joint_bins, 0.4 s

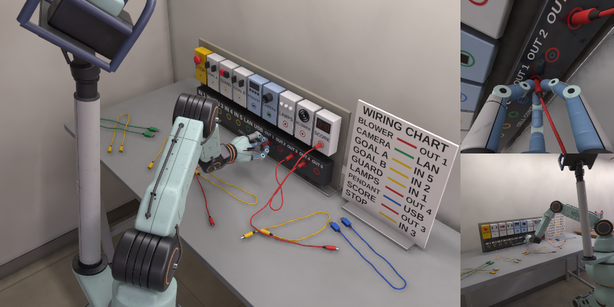R joints -43 51 93 45 -59 155, 593 403 76, 97 10 -22, -22 -2 -97, 11, tips 0 -13 147, 12 8 148, -11 7 147. Torso joints 230. Base. Camera -272 -687 1044, 45 67 -59, 83 -56 -1

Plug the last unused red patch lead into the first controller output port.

129 130 124 128 131 126 0 128 145 120 109 117 114 144 119 116 128 128 128 128
